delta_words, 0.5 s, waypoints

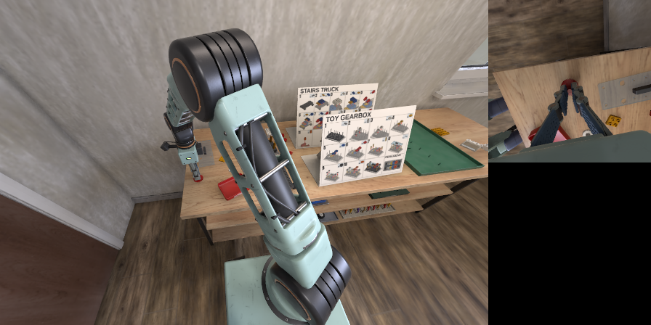R -211 572 445, -1 100 0, -26 0 97, 11. Base. Head -8 48. Camera 605, 0 74 67, 100 0 0

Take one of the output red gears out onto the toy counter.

R open 11 E501499
